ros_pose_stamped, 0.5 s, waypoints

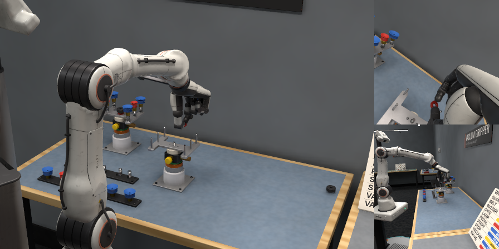R 586 254 205, 4 1 -100, 91 41 4, 4, tips 25 47 155, 26 82 157, 9 63 92, -14 60 81, -31 59 74. Camera -455 -955 917, 60 69 -41, 76 -65 1
pose: {position: {x: 0.5856, y: 0.2536, z: 0.2045}, orientation: {x: 0.544, y: 0.839, z: 0.015, w: 0.013}}
gripper: {position: 0.0044}
thumb: {thumb_x: 0.0245, thumb_y: 0.0467, thumb_z: 0.1547}
index: {index_x: 0.0260, index_y: 0.0821, index_z: 0.1570}
middle: {middle_x: 0.0088, middle_y: 0.0628, middle_z: 0.0916}
ring: {ring_x: -0.0145, ring_y: 0.0598, ring_z: 0.0812}
little: {little_x: -0.0306, little_y: 0.0588, little_z: 0.0739}

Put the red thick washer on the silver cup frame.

pose: {position: {x: 0.5485, y: 0.2564, z: 0.1765}, orientation: {x: 0.543, y: 0.840, z: 0.009, w: 0.007}}
gripper: {position: 0.0000}
thumb: {thumb_x: 0.0251, thumb_y: 0.0517, thumb_z: 0.1528}
index: {index_x: 0.0268, index_y: 0.0773, index_z: 0.1549}
middle: {middle_x: 0.0088, middle_y: 0.0627, middle_z: 0.0915}
ring: {ring_x: -0.0148, ring_y: 0.0602, ring_z: 0.0808}
little: {little_x: -0.0300, little_y: 0.0588, little_z: 0.0739}
